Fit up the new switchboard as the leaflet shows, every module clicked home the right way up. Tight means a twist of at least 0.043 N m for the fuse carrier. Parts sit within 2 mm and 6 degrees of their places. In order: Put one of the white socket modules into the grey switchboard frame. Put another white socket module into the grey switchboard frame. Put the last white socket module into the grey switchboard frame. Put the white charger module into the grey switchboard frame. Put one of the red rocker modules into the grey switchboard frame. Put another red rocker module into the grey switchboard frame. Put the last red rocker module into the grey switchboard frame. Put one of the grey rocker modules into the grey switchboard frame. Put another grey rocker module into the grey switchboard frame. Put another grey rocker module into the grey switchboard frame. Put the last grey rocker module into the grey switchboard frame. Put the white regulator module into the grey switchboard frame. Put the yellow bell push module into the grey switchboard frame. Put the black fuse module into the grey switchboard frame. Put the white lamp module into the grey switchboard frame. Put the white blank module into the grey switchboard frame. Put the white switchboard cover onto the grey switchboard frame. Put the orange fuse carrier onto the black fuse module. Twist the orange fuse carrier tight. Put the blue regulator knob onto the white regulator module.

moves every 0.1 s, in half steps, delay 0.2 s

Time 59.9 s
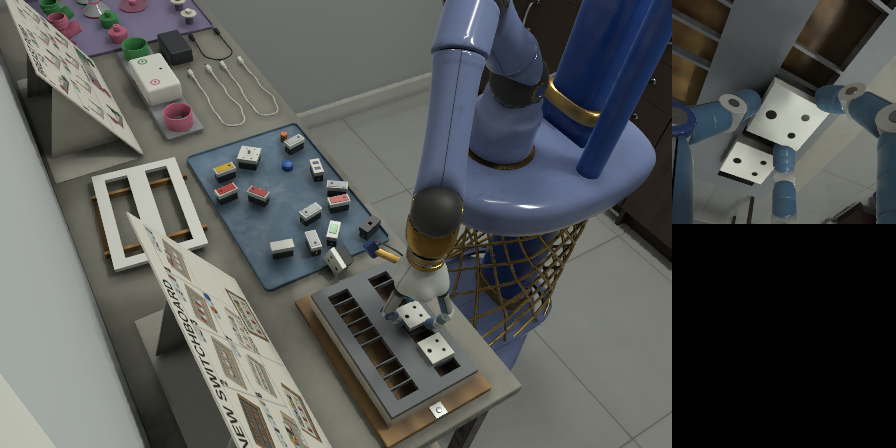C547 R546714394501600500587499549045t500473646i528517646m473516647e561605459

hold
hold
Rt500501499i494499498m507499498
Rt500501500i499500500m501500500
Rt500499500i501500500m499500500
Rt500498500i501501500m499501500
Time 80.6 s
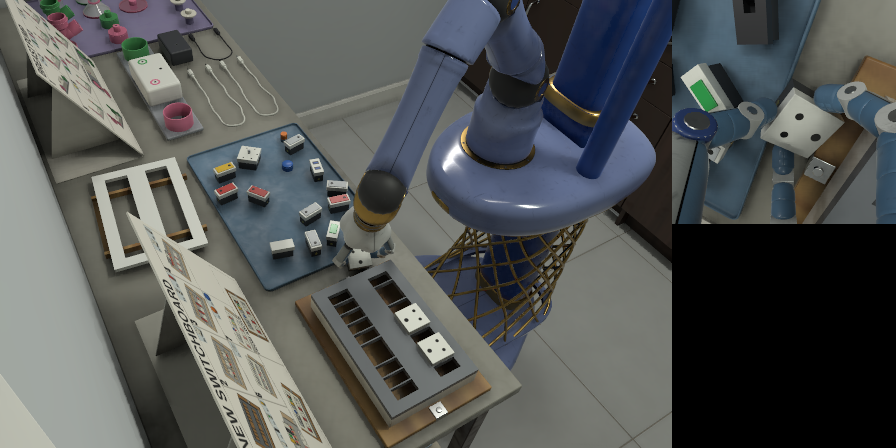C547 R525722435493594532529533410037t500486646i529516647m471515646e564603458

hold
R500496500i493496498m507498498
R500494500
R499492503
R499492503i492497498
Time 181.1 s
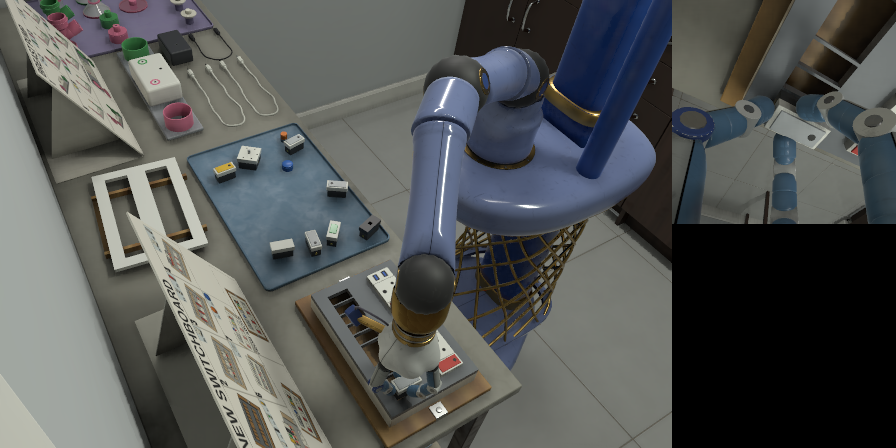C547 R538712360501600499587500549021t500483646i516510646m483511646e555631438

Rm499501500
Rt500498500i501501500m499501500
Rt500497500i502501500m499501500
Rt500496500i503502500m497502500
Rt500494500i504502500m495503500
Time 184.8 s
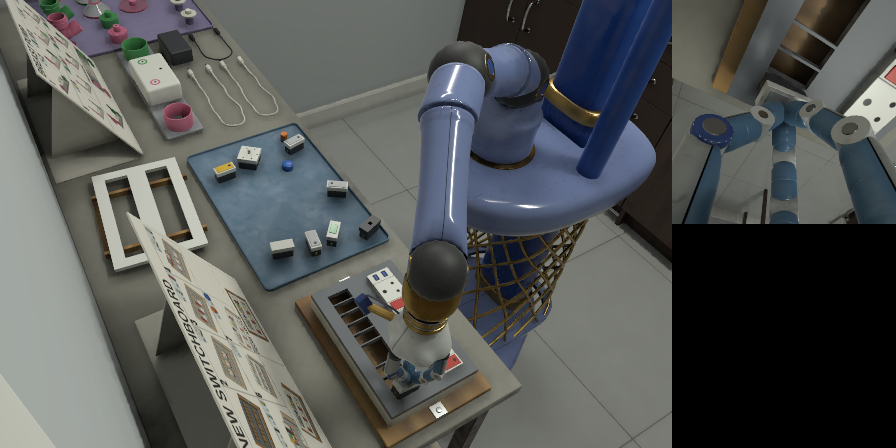C547 R541707362501600500587499549000t500493647i506504648m493504647e556626440

hold
R500502500
R500504500
R499506498
R499506498
R499506498
R499506498
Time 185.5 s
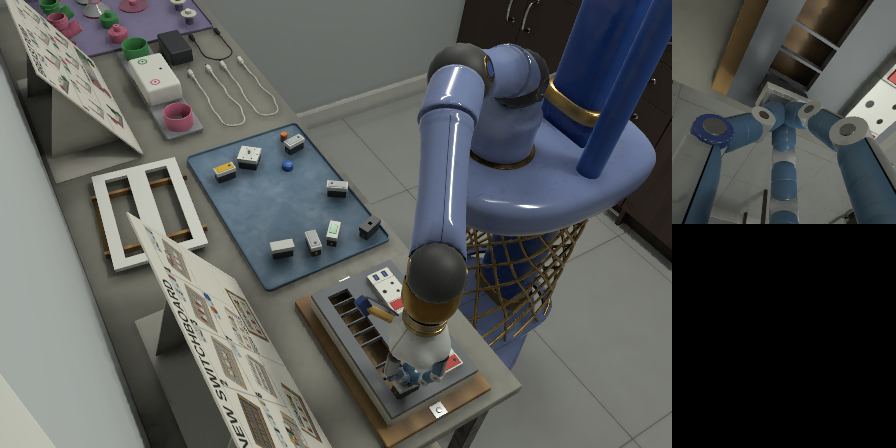C547 R541708362501600500587499549000t500493647i505503647m493504647e556627440

R497508499
R497508497
R497508497
R500510500
R502512499
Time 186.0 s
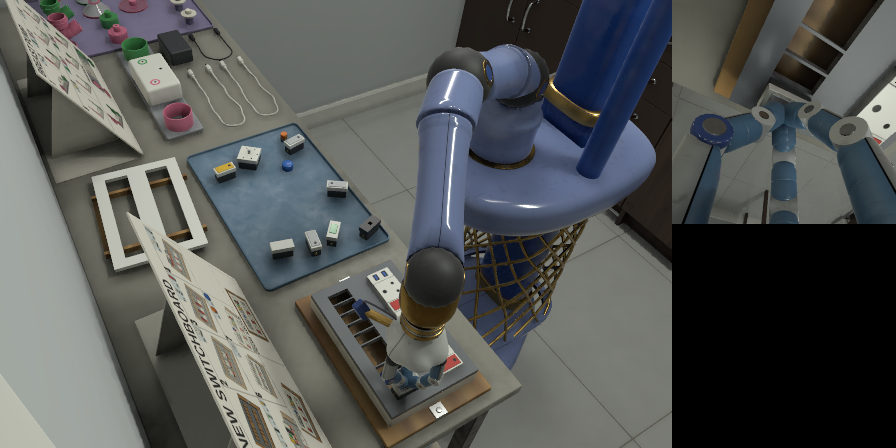C547 R540710361501600500587500549000t500493647i505503647m493504647e556628439

R502512499
R502512499
R500512500
R500512500
R502514499
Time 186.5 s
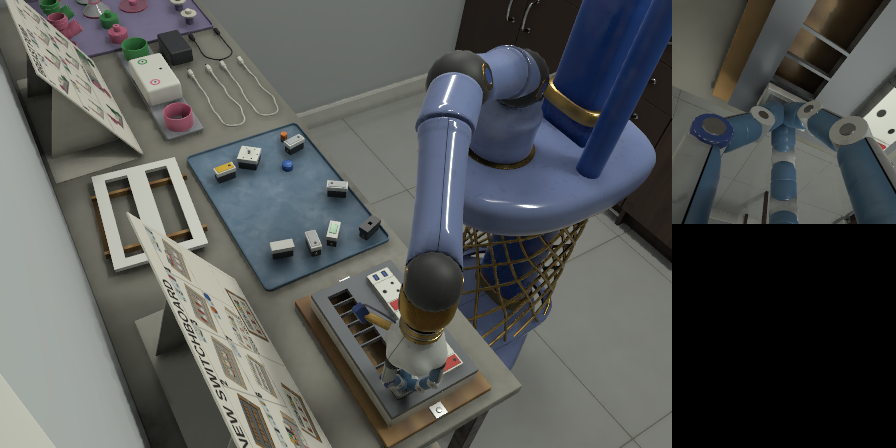C547 R540712361501600500587500549000t500493647i505503647m493503647e556629438

R502518499
R502518499
R503516501
R503516501
hold
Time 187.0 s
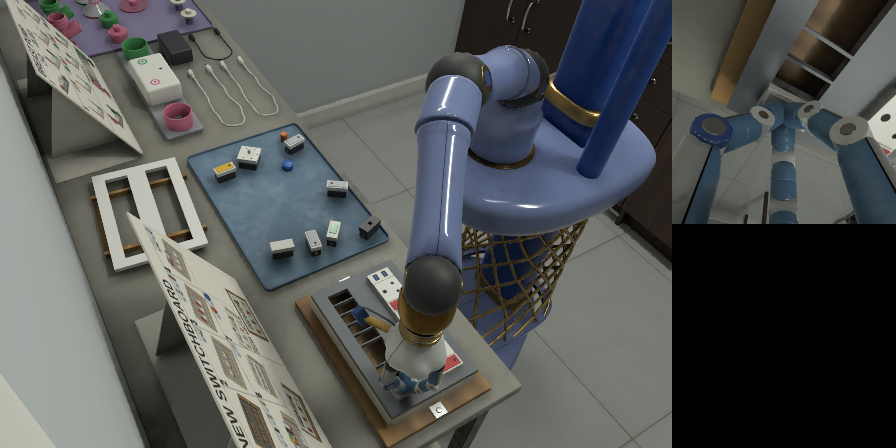C547 R540713361501600500587500549000t500493647i505503647m493503646e556630438

R499500498
hold
R502502499500500500500
hold
R501502502
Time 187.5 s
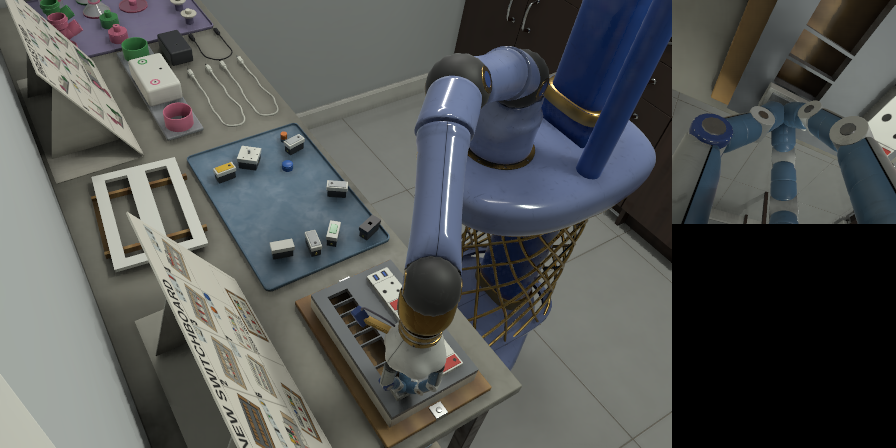C547 R540713361501600500587500549000t500493647i505503647m493503646e556630438

hold
R502498504
R499486509
R495474519500502500500t500508496i489493493
R491472541500506500500t500504497i494496495m506497496
R485476563500510500500t500499499i500500498m501500499
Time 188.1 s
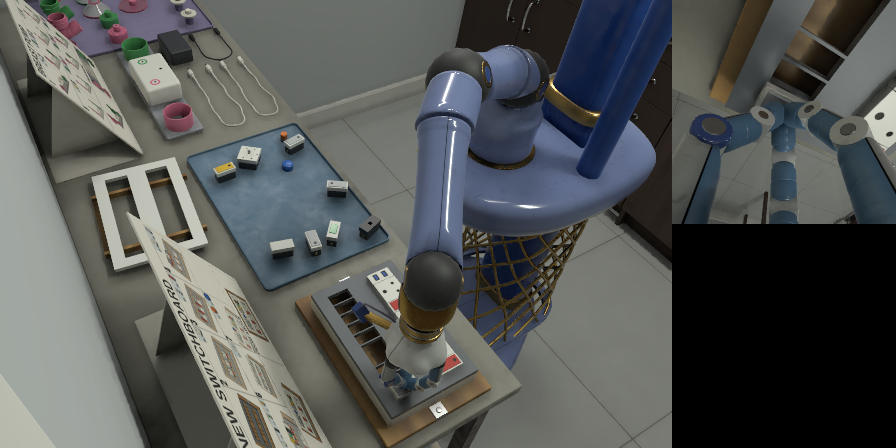C547 R540711362500600500587500549000t500493647i505503647m493503646e556629439

R481480578502512499500t500491500i509505500m493505500
R479482585502512499500t500497500i504502500m497502500
R480486587502512499500t500493500i507504500m493504500
R481490588502512499500t500497500i503502500m497502500
R482492586502512499500t500492500i508504500m493504500
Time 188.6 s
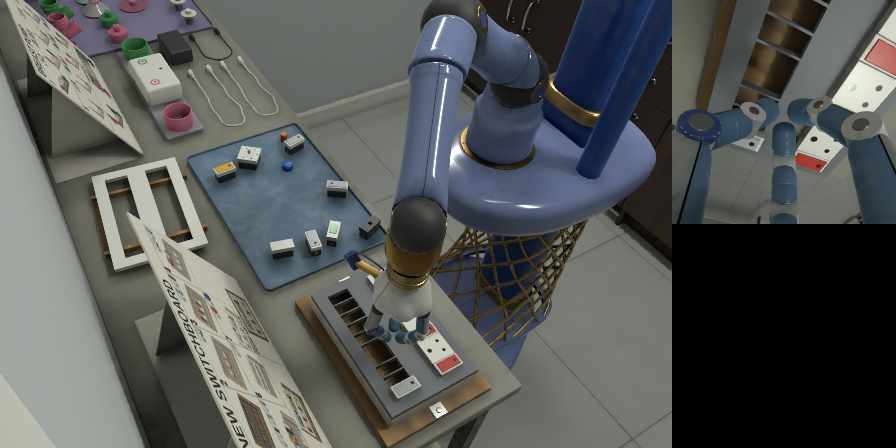C547 R536706382500600499592500540008t500487646i510506647m489506646e553614453

R482492586502512499500t500489500i510506500m490506500
R481492588502512499500
R481494588502512499500
R480498587502510499500
R482500586502510499500
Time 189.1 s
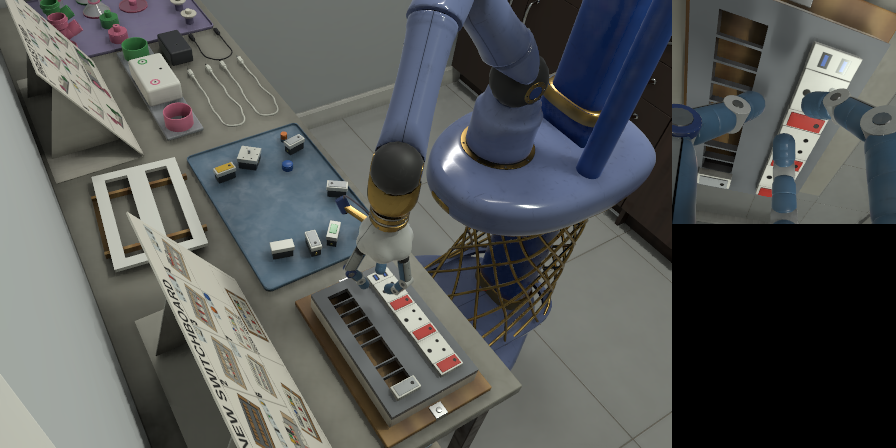C547 R531704406500600500596500529033t500475646i521512646m479512646e555602471

R480500587502512499500
R481500584502512499500
R481502584502512499500
R480504587500512500500
R478506587500512500500
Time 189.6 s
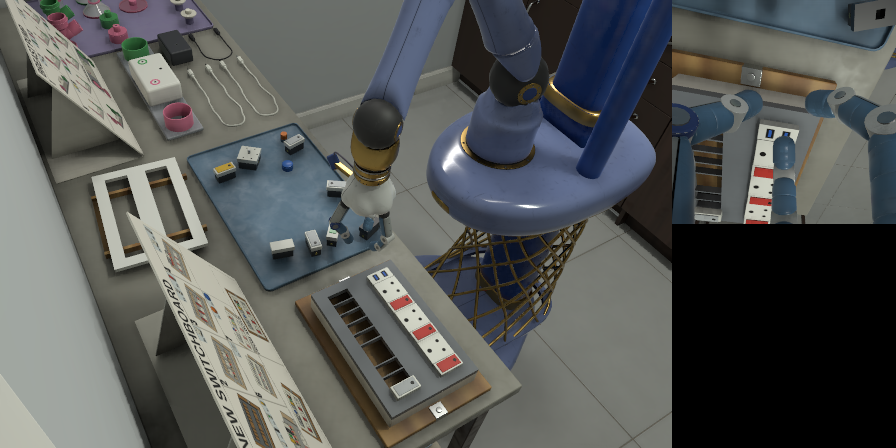C547 R526704430500600500598500518036t500474646i522513646m477513646e561594485

R479506585502512499500
R480508587502512499500
R481510588502512499500
R480512587502512499500
R478516587502512499500
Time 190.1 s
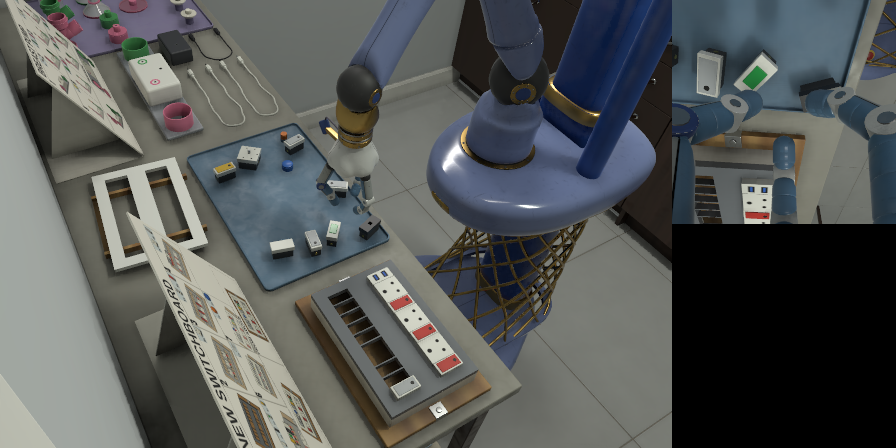C547 R520706455500600500600500506036t500474646i522513646m477513646e566590495

R480520587500512500500
R484524581501510502500
R488526559503508501500
R490528539502506499500
R493526520
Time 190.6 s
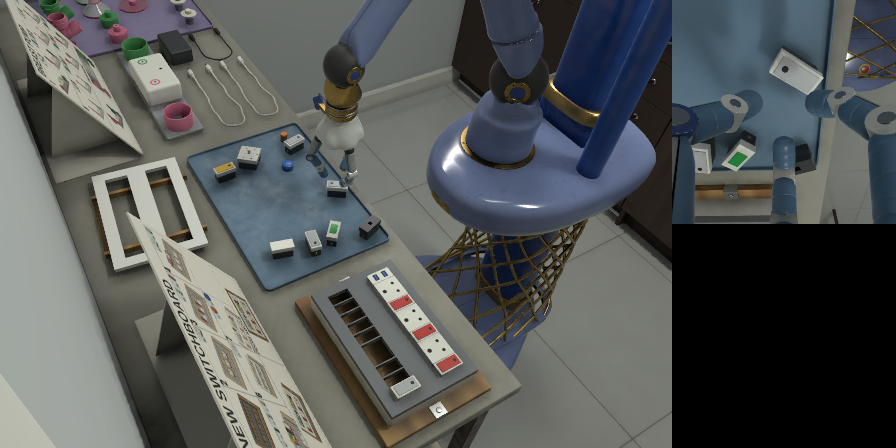C547 R515711478500600500600500496036t500474646i522513646m477513646e566590503

R499518507
R500510500501500502500
R500502500
hold
hold
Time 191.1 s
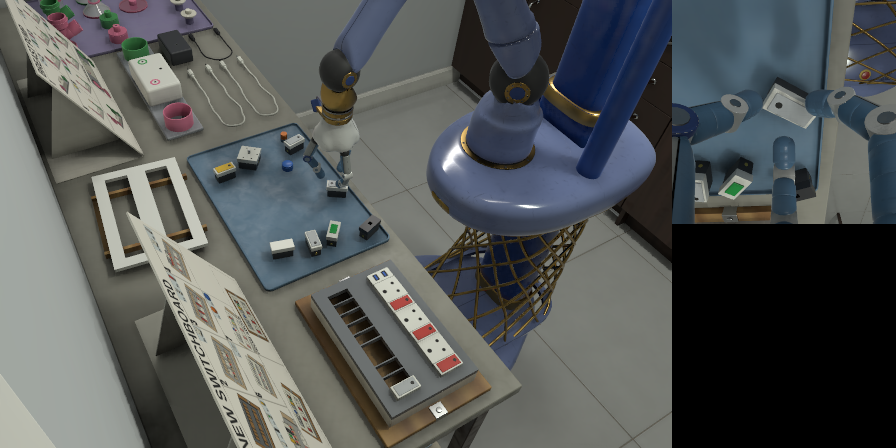C547 R514717481500600500600500494036t500474646i522513646m477513646e562592505

R501504497500502500500
R500510496
R500514496
R500516496
R499518498
R497518499
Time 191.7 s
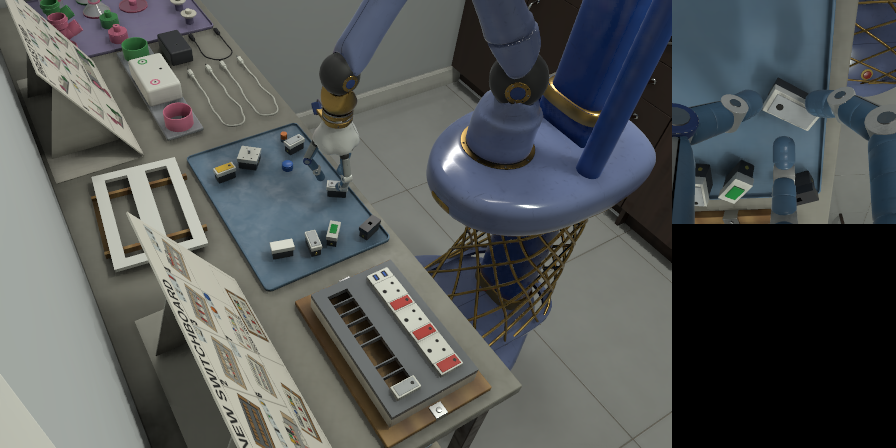C547 R514718481500600500600500493036t500474646i522513646m477513646e560593505

R500514500
R500508500
R500502500
hold
hold
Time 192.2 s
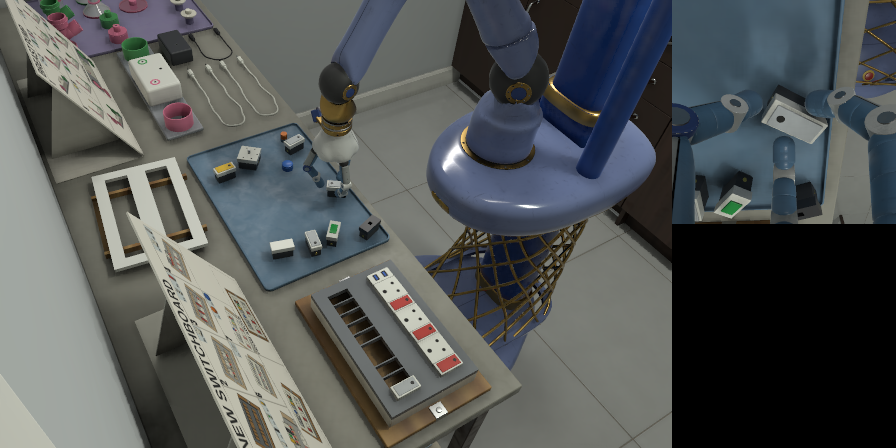C547 R514722480500600500600500493036t500474646i522513646m477513646e557595504

R500502500
Rt500502500i498499500m501499500
R500502500t500504500i496498500m503498500
hold
Rt500504500i496498500m503498500
Rt500504500i496498500m503498500
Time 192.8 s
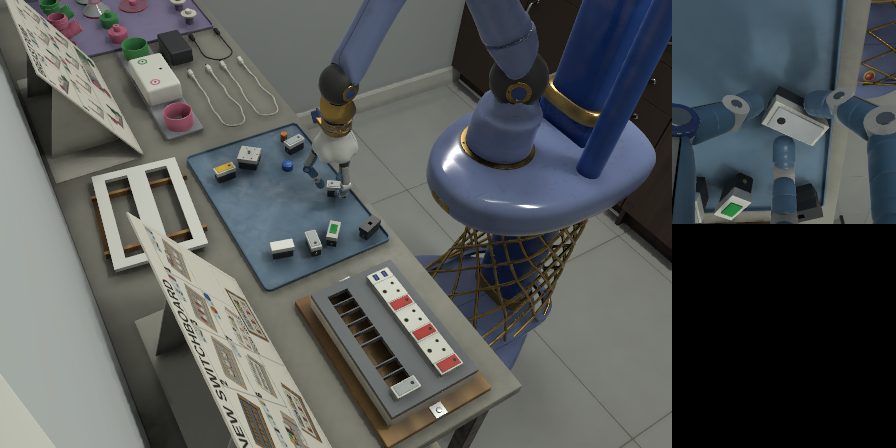C547 R514723480500600500600500493033t500476646i521512646m478513646e557595504

Rt500504500i496498500m503498500
Rt500502500i496497500m504498500
Ri497498498m502499499
Rt500505498i493496496m506497497
Rt500507496i490495494m509495495
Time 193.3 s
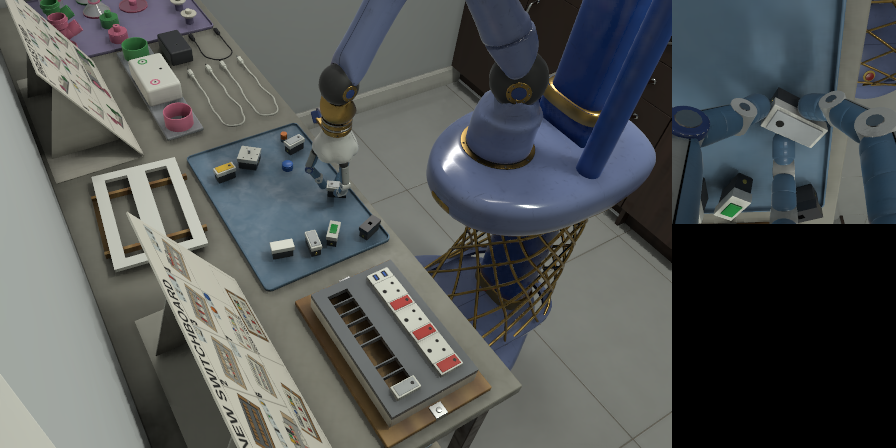C547 R514723480500600500600500493025t500480647i517510647m481511647e557595504

Ri491495496
Rt500506497
hold
hold
R500486500
